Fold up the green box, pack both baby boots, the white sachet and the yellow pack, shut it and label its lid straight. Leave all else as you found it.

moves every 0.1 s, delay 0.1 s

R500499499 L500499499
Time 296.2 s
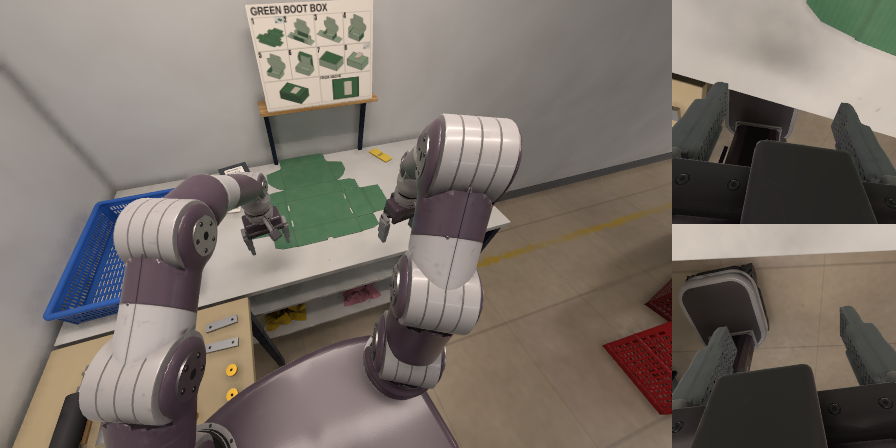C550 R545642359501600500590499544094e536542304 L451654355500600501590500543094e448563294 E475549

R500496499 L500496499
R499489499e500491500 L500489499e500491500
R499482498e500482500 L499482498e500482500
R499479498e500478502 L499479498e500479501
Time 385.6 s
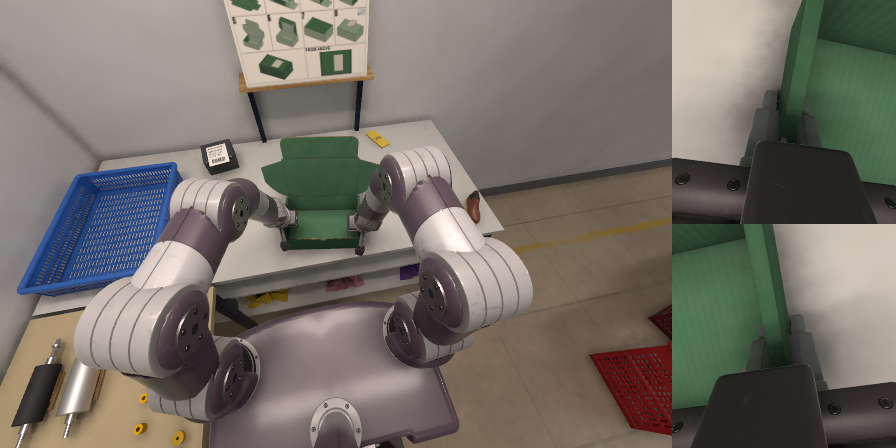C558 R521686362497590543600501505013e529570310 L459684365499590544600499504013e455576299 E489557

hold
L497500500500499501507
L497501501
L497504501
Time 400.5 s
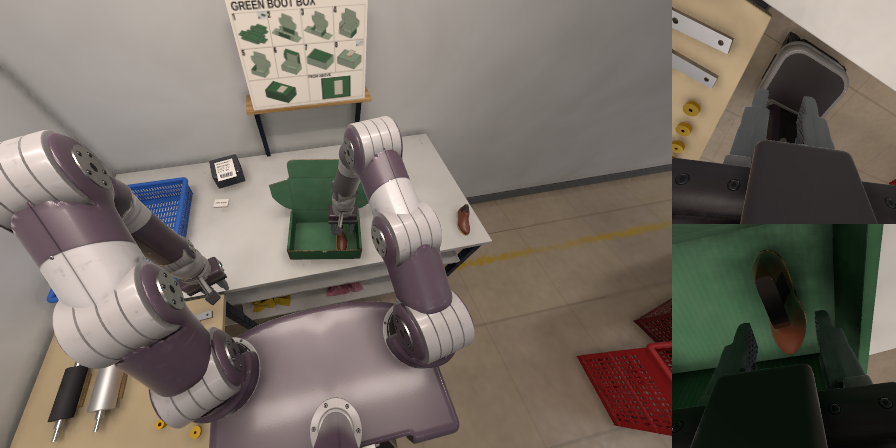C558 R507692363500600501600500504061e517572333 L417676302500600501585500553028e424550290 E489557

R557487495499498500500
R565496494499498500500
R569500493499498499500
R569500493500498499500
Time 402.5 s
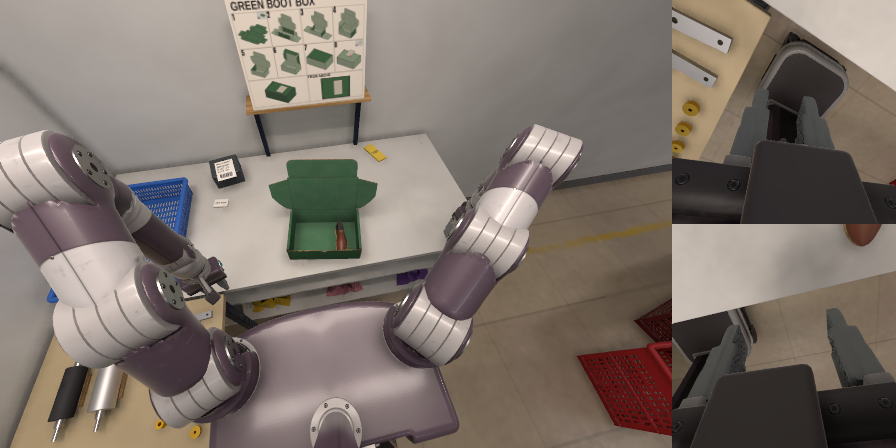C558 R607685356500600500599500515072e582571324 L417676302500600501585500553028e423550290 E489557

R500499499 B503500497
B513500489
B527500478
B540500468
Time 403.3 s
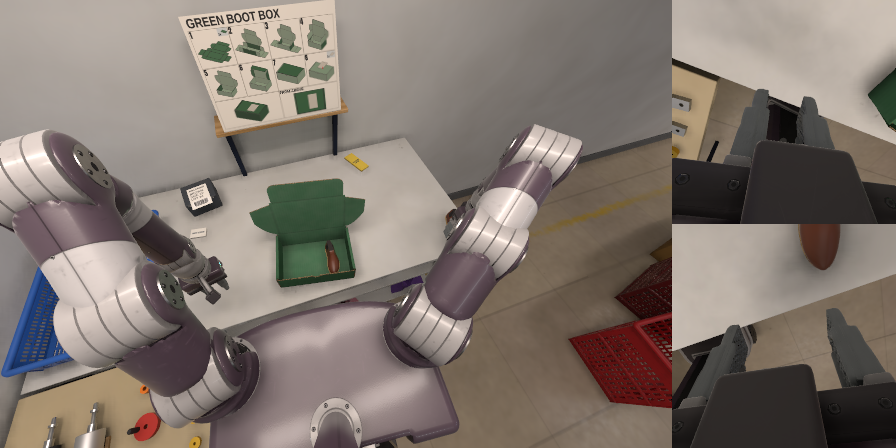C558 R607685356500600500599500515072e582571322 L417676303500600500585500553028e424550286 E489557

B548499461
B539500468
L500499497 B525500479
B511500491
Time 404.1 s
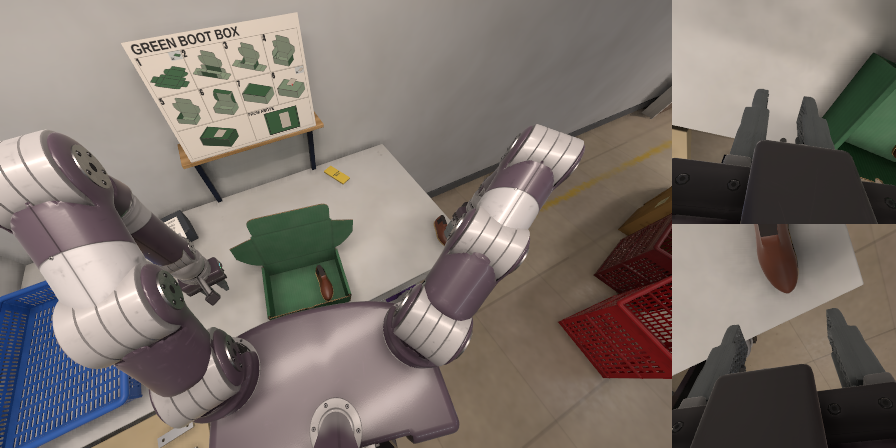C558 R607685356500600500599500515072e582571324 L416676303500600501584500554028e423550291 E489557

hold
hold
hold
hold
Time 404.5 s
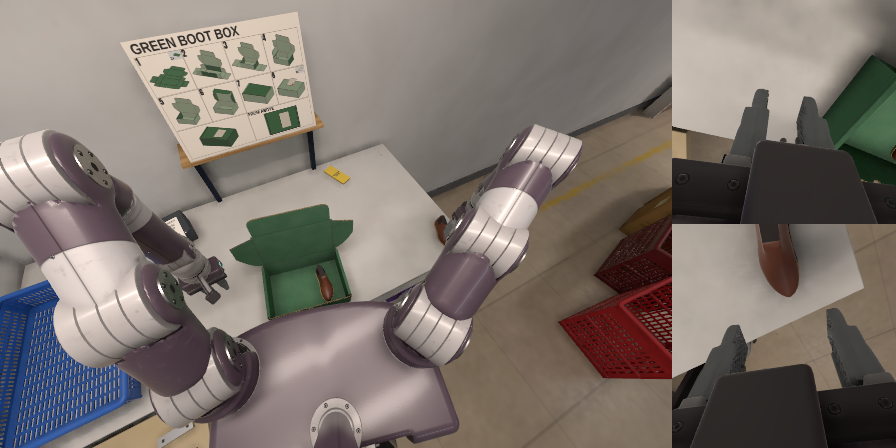C558 R607686356500600500599500515072e582571323 L416676302500600500585500553028e423550290 E489557

hold
hold
R498504509
R497510519500499500500
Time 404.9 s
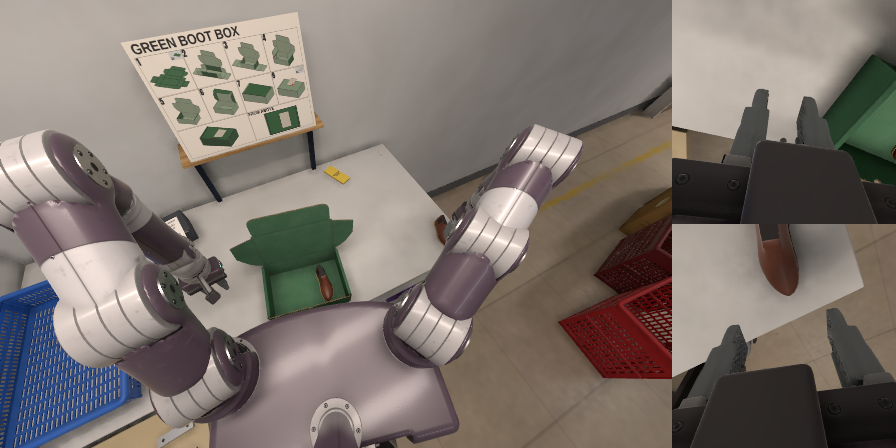C558 R607686357500600500599500515072e582571324 L416676303500600500585500553028e423550290 E489557

R497518529
R497524533
R497530525501499500500
R498534513
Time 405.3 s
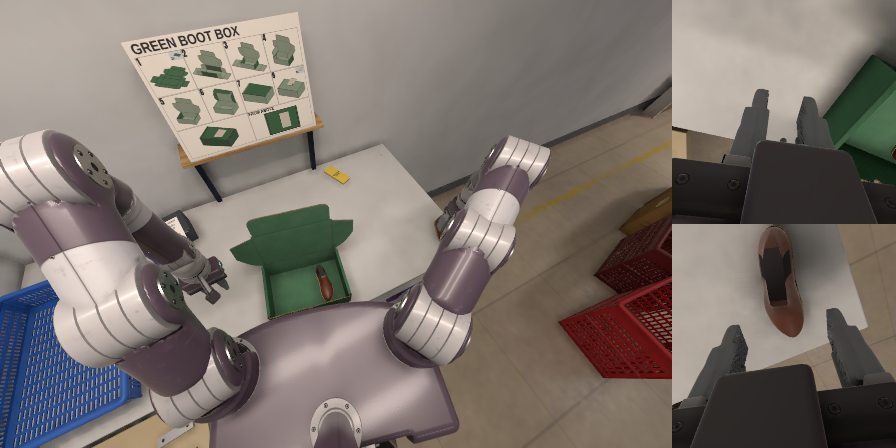C558 R606694369500600499599500516072e581581331 L416676303500600500585500553028e423550290 E489557

R499533504
R499528500
R500520499
R500512499
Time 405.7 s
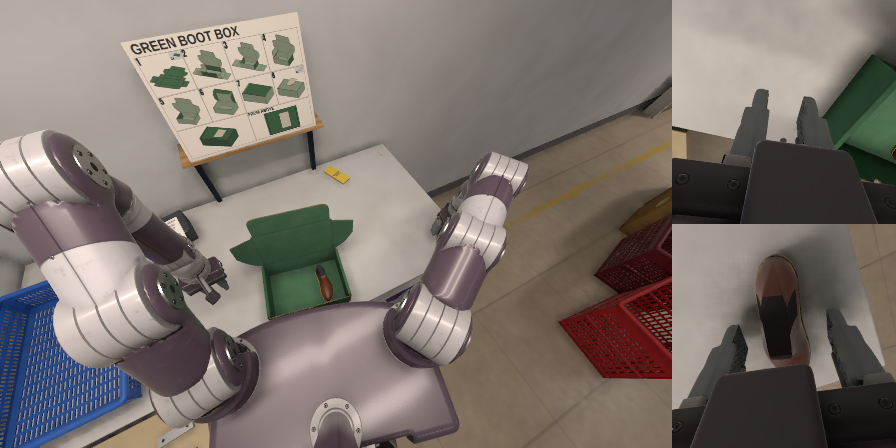C558 R605708371500600500599500517072e582594335 L416676302500600500585500553028e423550290 E489557

R500506499
hold
hold
hold
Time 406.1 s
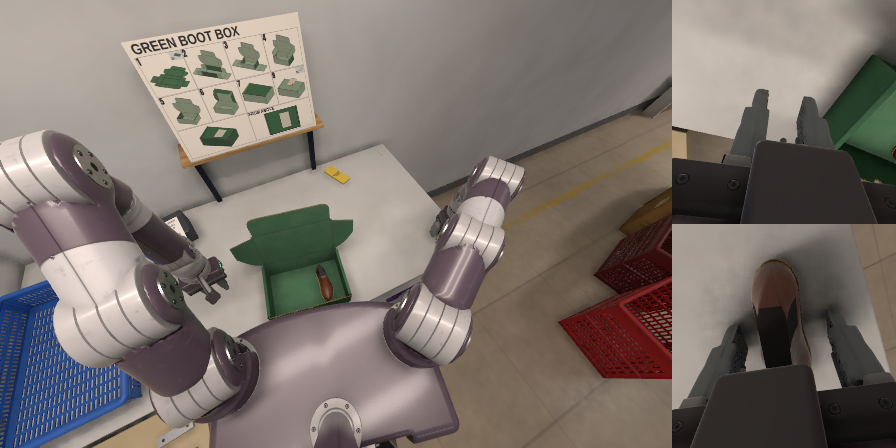C558 R606710371500600500599500517072e583597335 L417676303500600500585500553028e423550290 E489557

R499499499500500500460
R499499499500500500460
R499499499500500500460
R500499499500500500460
R500499499500500500490
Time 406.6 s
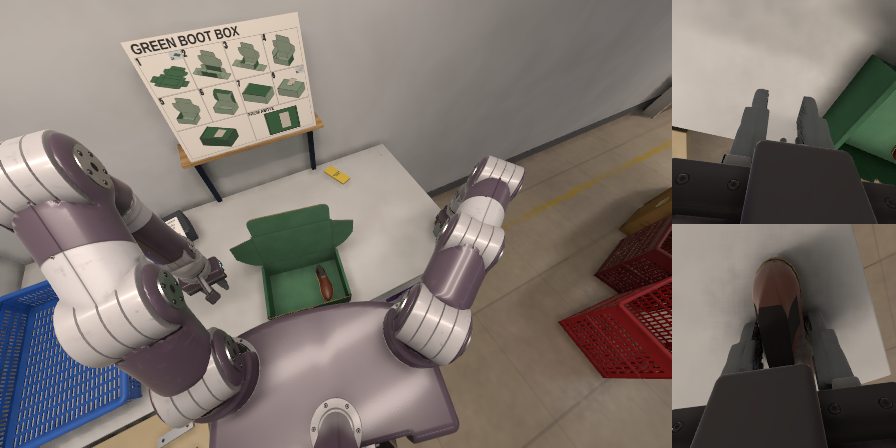C558 R605710371500600500599500517043e583597335 L416676302500600500585500553028e423550290 E489557

R500499499500500500490
R500499499500500500490
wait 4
R500485499
R500468499
R499452500
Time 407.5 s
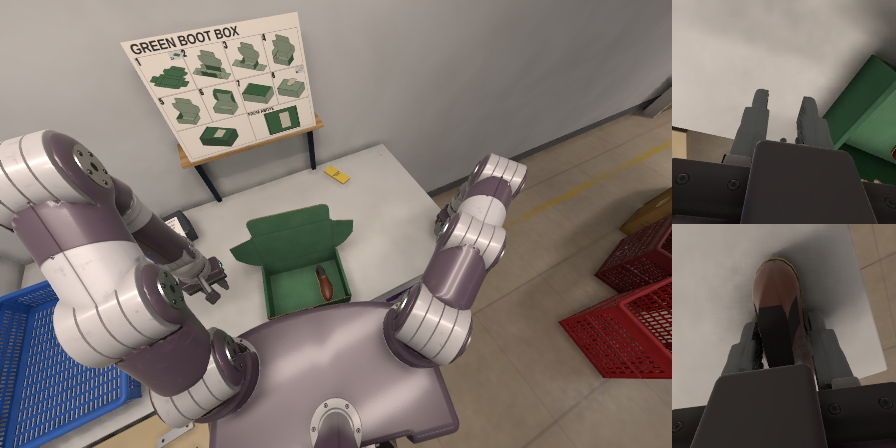C558 R605706371500600500599500517043e582595335 L416676302500600500585500553028e423550290 E489557

R496445498
R483449492
R468462484499499501500
R453478476499498501500
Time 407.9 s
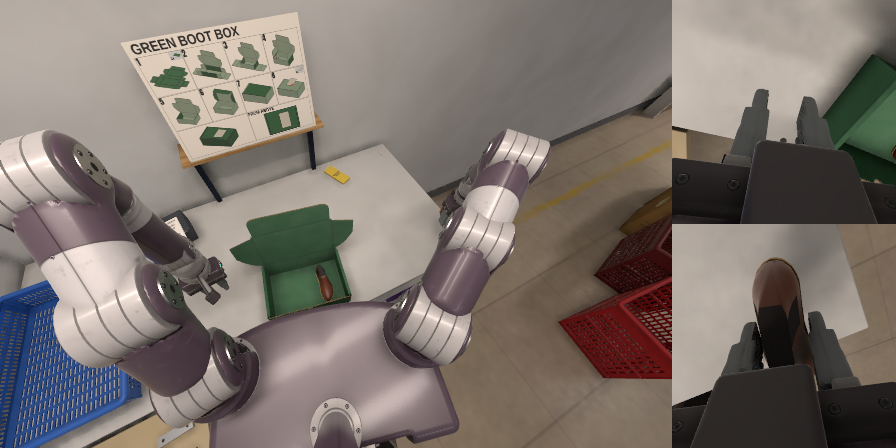C558 R601686369500600501599499517043e579578330 L416676302500600500585500553028e423550290 E489557

R443491471
R438498468499498500500
R437499468
R437499468499498501500
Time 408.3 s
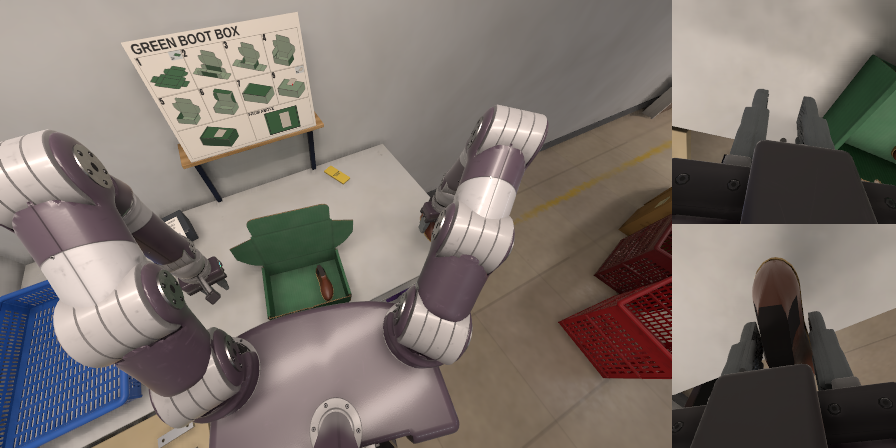C558 R578683357501600500598499520043e567565327 L417676303500600500585500553028e423550290 E489557

R437499467500498501500
R438499468500498501500
R439499468499498501500
R439499468499497501500
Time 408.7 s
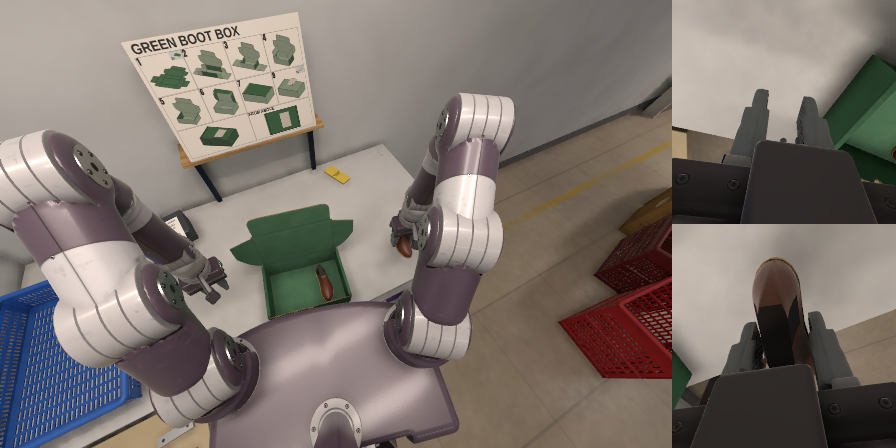C558 R552683345501600501598499522043e551558326 L417676303500600500585500553028e423550290 E489557

R439499468e452495497 Le500500499
R438499469500498501500e449496492
R438499469500498501500e447499482 Le501500499
R439498470499498500500
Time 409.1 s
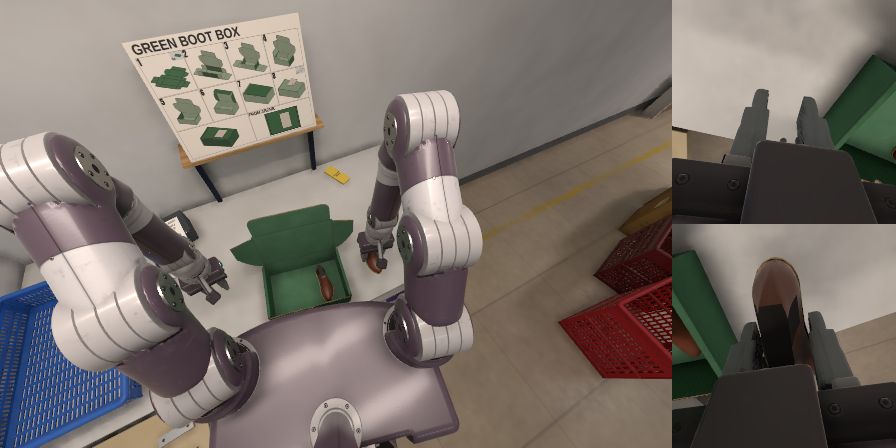C558 R526684331500600501597500525043e531556324 L417676303500600500585500553028e424550290 E489557

R438495472499498500500
R436494474499498501500
R435495476500498501500
R435496484
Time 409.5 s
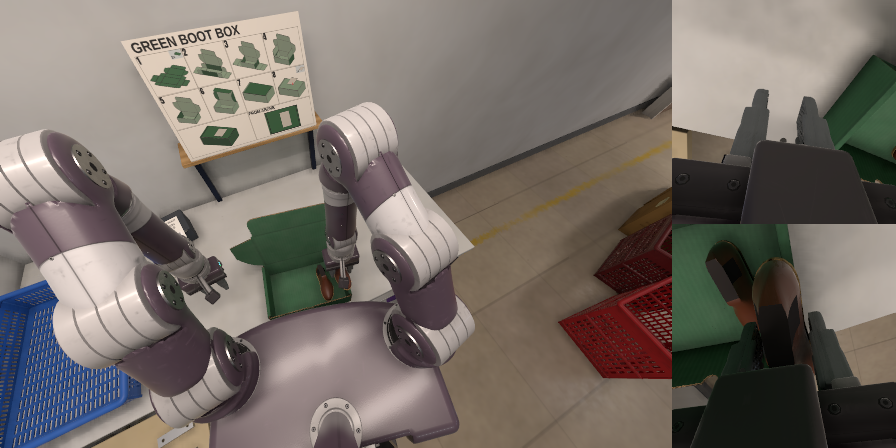C558 R501683319500600500596499528043e508556314 L417676303500600500585500553028e424550290 E489557

R437496492
R447495498500499500500
R463498499
R482500500
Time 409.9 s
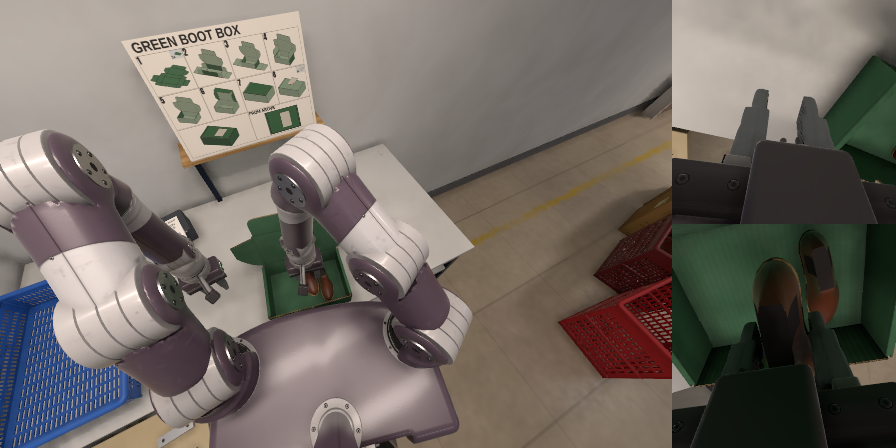C558 R478683315501600500596499529043e494558304 L417676303500600500585500553028e424550290 E489557

R495500500
hold
hold
R501512499e489509507 Le496499505
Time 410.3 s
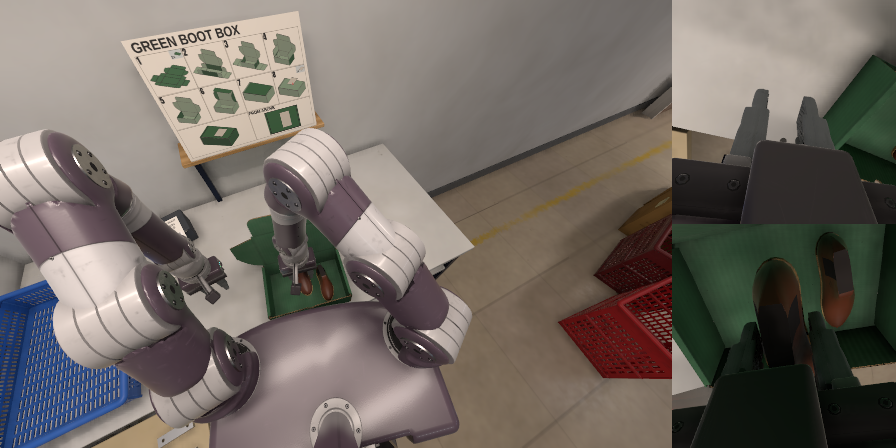C558 R475683315500600500596500529043e492559303 L417676303500600500585500553028e424550290 E489557

R501525499
R501537500
R501542500500501500500
R502539500
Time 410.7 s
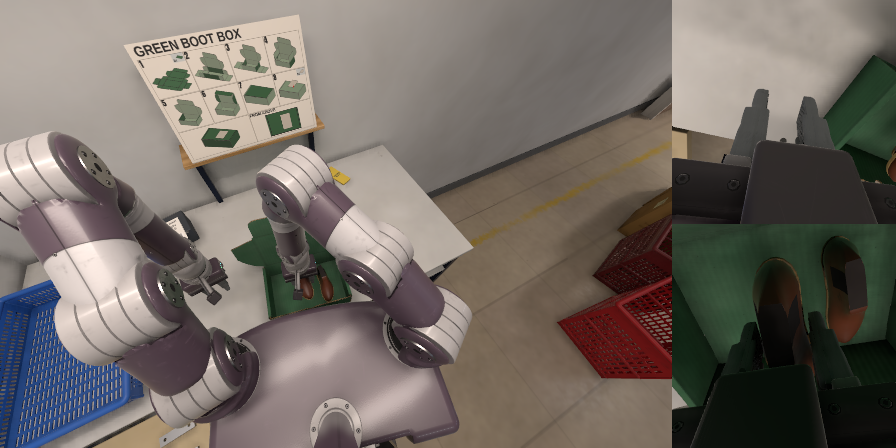C558 R475696315501600499596500529043e487568307 L417678303500600500584500553028e423552292 E489557

R502533499501501501500
R501523499
R501515499
R501506500
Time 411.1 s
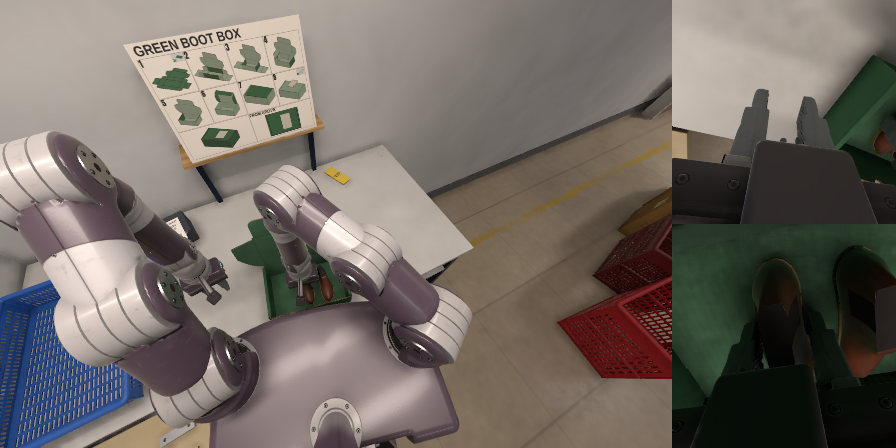C558 R475709315500600500596500528043e481582310 L417678303500600500585500553028e423551291 E489557

hold
hold
hold
R501500499500500500514 L496500501500504500534
R501500499500500500511 L489501503500510500500
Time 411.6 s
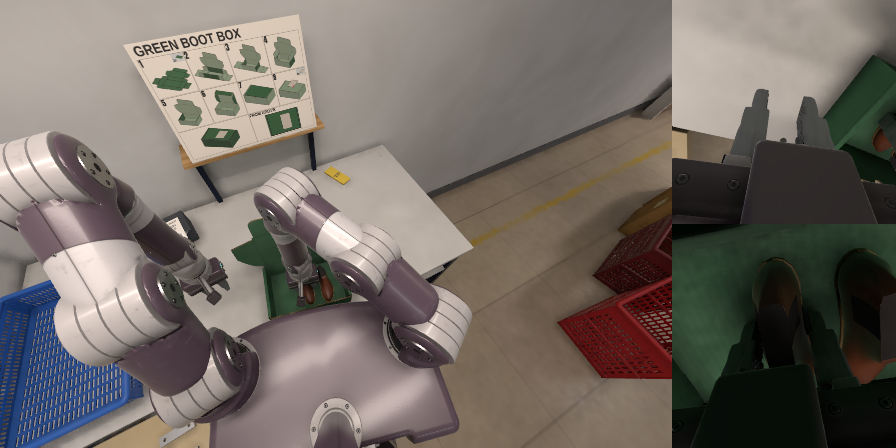C558 R475710315500600500596500528043e481583311 L417678303500600500585500553028e423551291 E489557

L481502506500516500500
R500496500 L475502508500520500500
R501486499 L470503510500525500500
R501472499 L466504512501528500500
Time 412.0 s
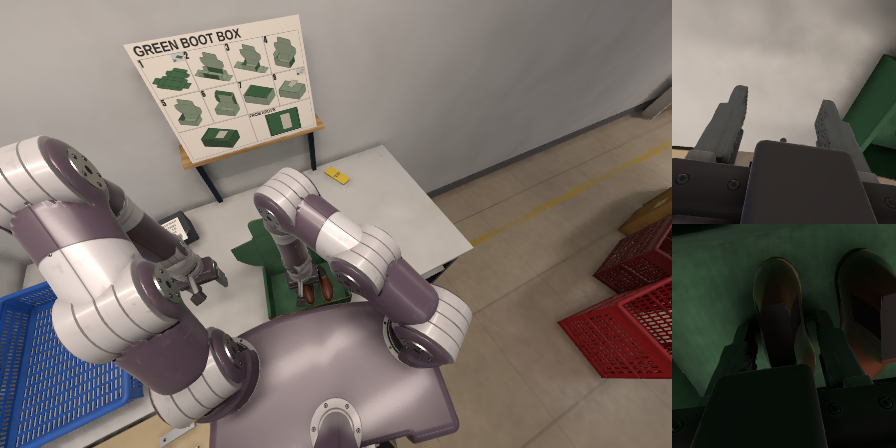C558 R475710315500600500596500528054e481583311 L409679305500600500594500534062e419553291 E489557

R501458499 L463504513501530500500
R503450500 L462503513500531501500
R516453502500502500500 L462503513500531501500
R531464505500505500500 L462504512501531501500
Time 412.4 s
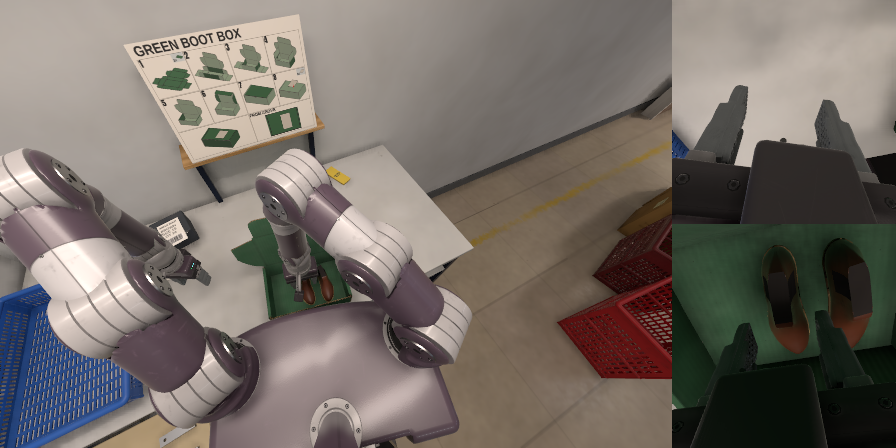C558 R475694315499600500596500528054e487568307 L394681311501600500600499492062e410558291 E489557

R546478509499508499500 L462504513501531501500
R555488511499509499500 L462504513500531501500
R559493511500509499500 L462504513500530501500
R559494511500510500500 L463504513501530501500
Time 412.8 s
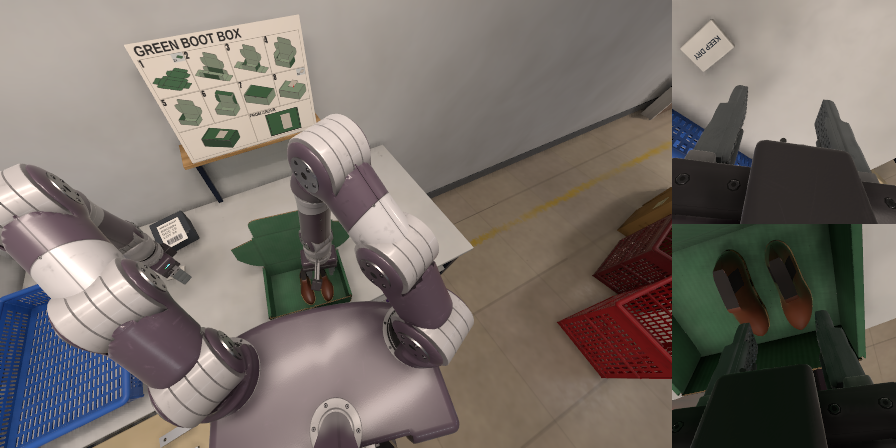C558 R492684319500600500598500518054e501557310 L377683316501600500586499449062e402565292 E489557

R560493510499510500500 L463504513501530501500
R558492511499510500500 L464504512501529501500
R558492512500510499500e557496487 L468503511501526501500e491512501
R558491513500510499500e556496481 L473502509501522501500
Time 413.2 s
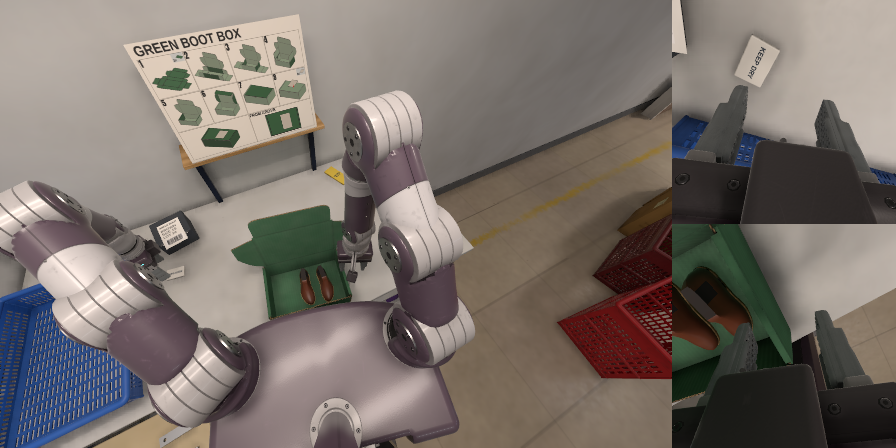C558 R516681324499600500600501504054e519554319 L361685321501600500556499417062e395574293 E489557

R562491512500510500500e556497484 L481502505500516501500
R559492511500509500500 L488500504500511501500
R546496508500507499500 L495499503
R533498505500506499500
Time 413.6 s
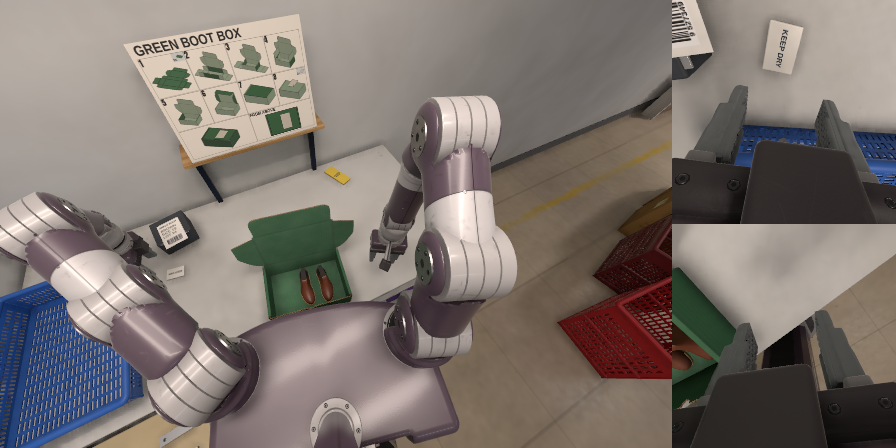C558 R539678330499600500600501491054e541552315 L352686325501600500533499406062e391580294 E489557

R518498503500503499500
hold
L501499498
hold
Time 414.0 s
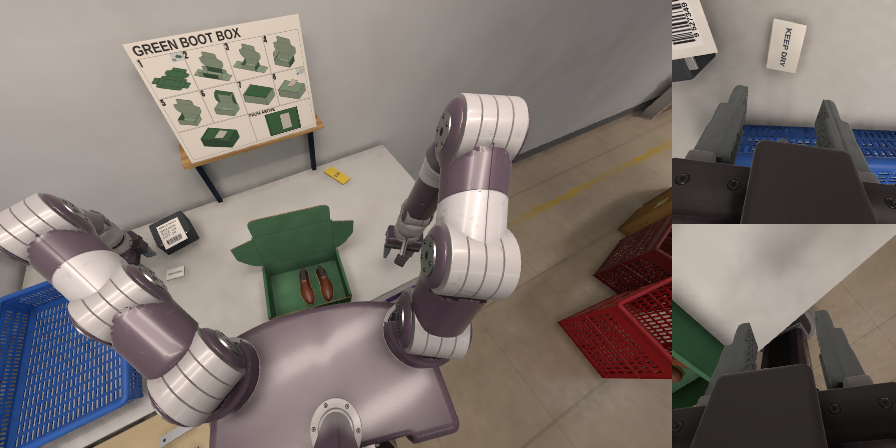C558 R548677331499600500599501486054e547552314 L351686325500600500532500405062e391580293 E489557

hold
hold
hold
R502500500 L501498500
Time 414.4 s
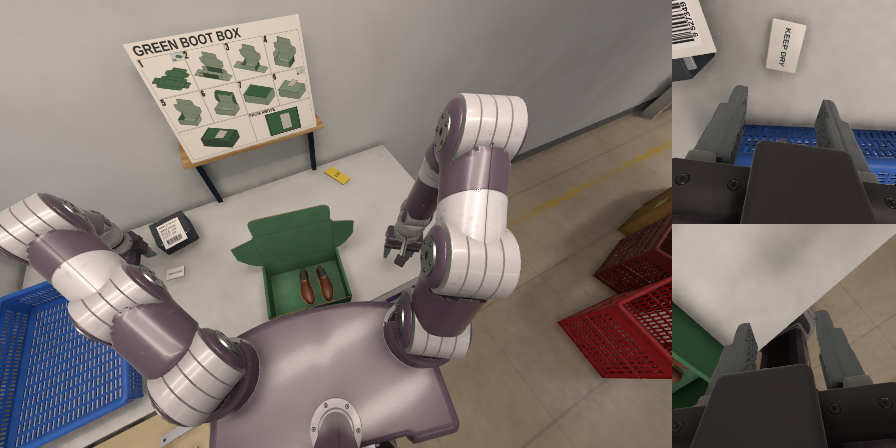C558 R548677331500600500599500486054e546552314 L351686325500600500533500405062e391580293 E489557

hold
hold
hold
L506511502
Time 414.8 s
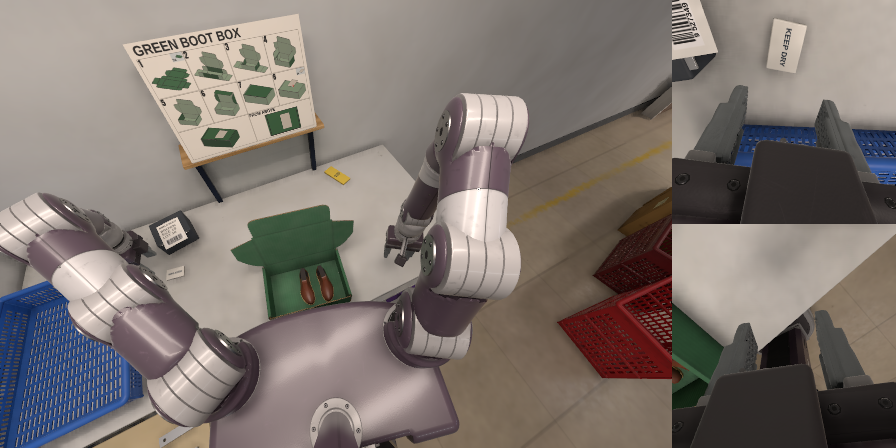C558 R548678331500600500599500486054e547552314 L351686325500600500533500405062e391580293 E489557

L511524504500501500500
L513535505
L513541505
L509539503
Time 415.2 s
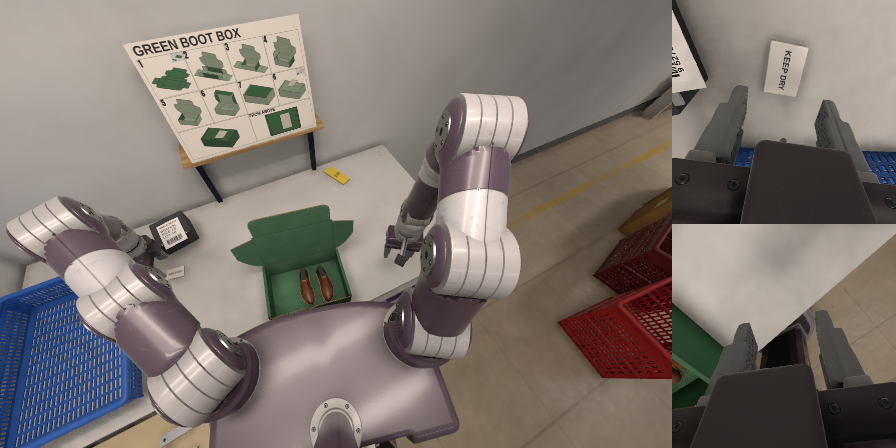C558 R548678331500600500599500486054e547552314 L355697327500600499532499405062e390586296 E489557

L504532501
L501522499
L501514499
L501506499
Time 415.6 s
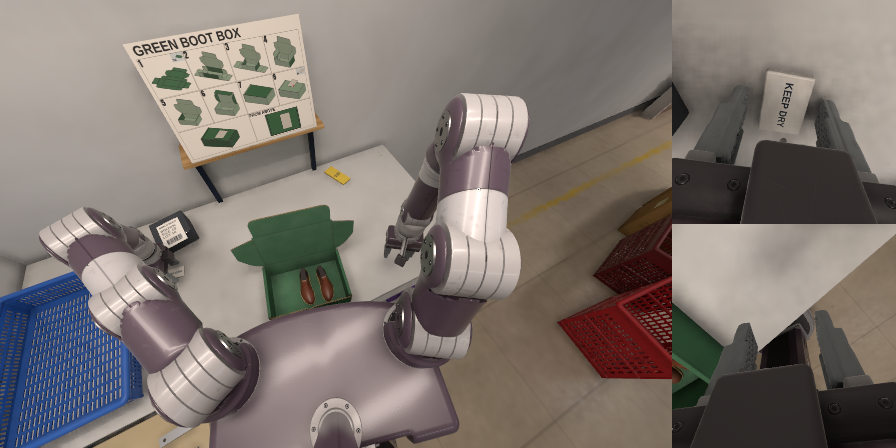C558 R548678331500600500599500486054e547552314 L357710327500600499532499405062e389597299 E489557

R501500499
hold
hold
L500499500500500500460
L500499500500500500460
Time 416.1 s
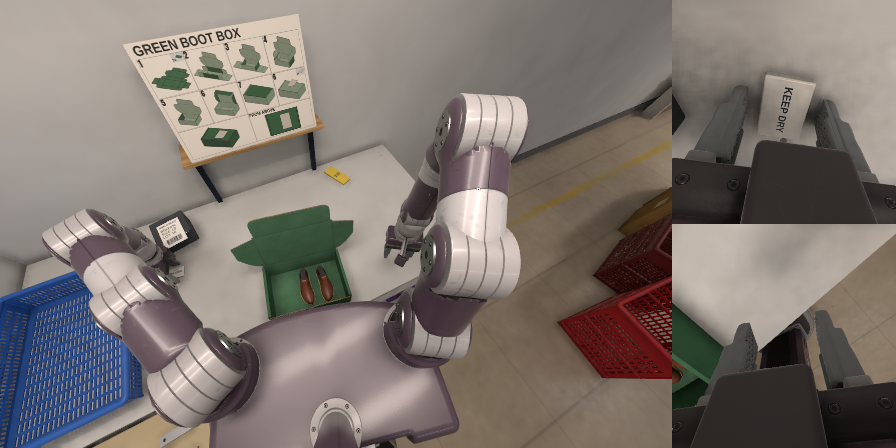C558 R548678331500600500599500486054e547552315 L357711327500600500532500405062e389598299 E489557

L501499499500500500460
L501499499500500500490
L501499499500500500490
L500499499501500500490
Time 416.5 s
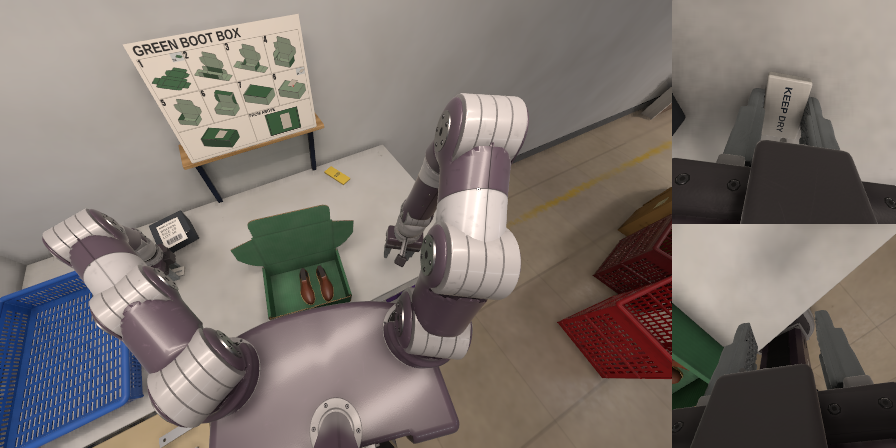C558 R548678331500600500599500486054e547552314 L357711327500600500532500405034e389598299 E489557

L501499499501500500490
L501499499500500500490
hold
hold
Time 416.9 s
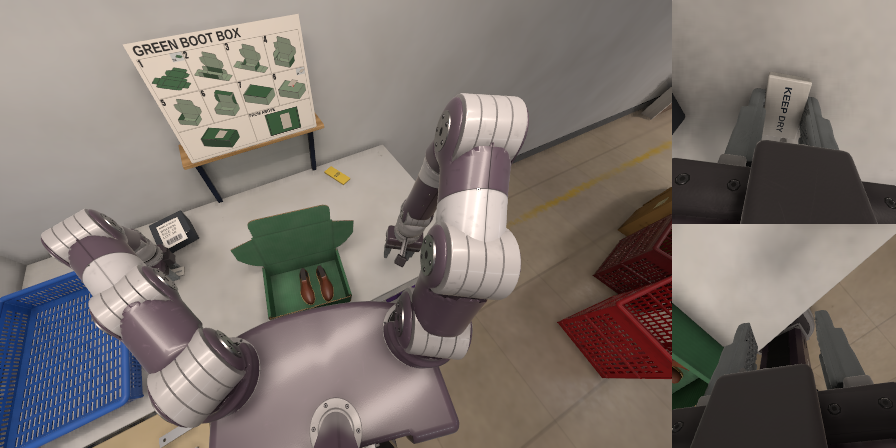C558 R548678331500600500599500486054e547552315 L357711327500600500532500405033e389598299 E489557

hold
L500486500
L500470500
L501455500
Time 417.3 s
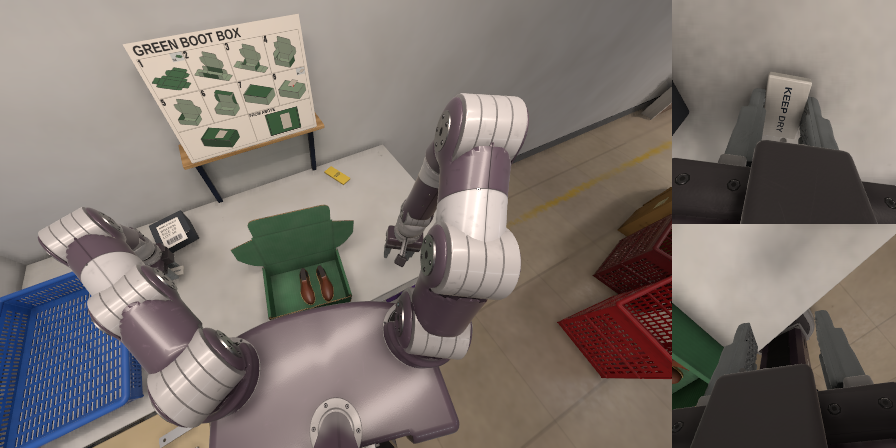C558 R548678331500600500599500486054e547552314 L357707327500600500532500405033e389597299 E489557

L503448498
L509449496499495499500
L519457494499489499500
L533474490499481500500
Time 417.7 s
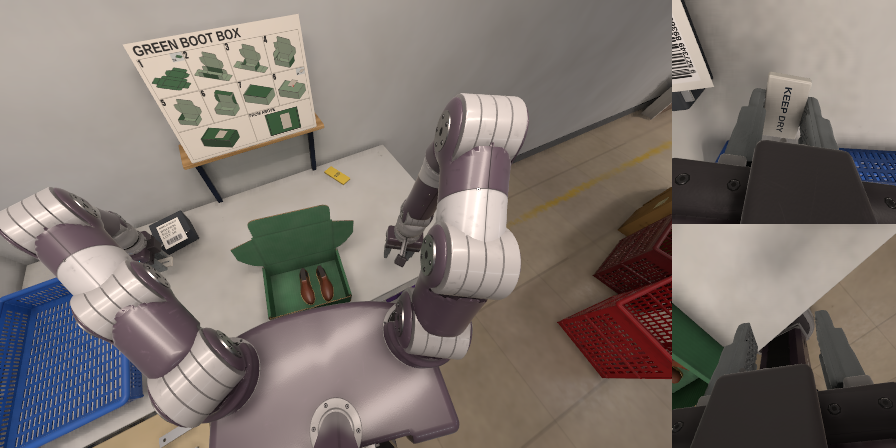C558 R548678331500600500599500486054e547552315 L359688327500600500536500407033e393580296 E489557

L546490485499473500500
L554498482500469499500
L555499481500469499500
L555499481499468499500
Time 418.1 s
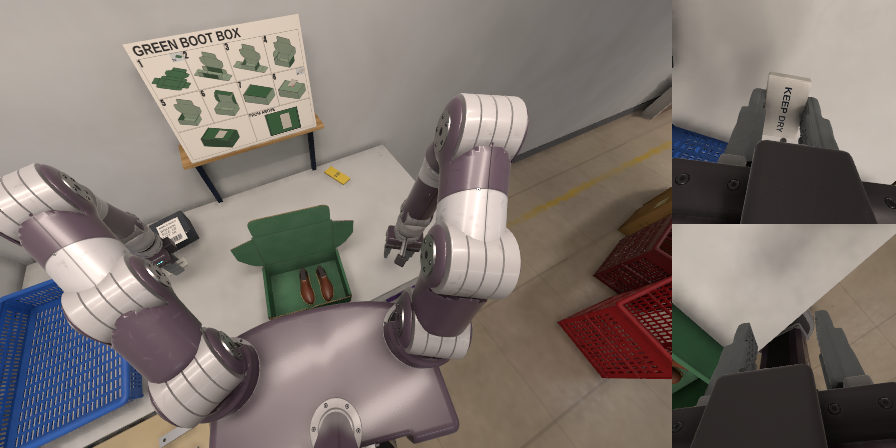C558 R548678331500600500599500486054e547552315 L378683321499600501569501427033e402567295 E489557

L555499481499468499500
L555499482500468499500
L556500481500467499500
L555500481499468499500
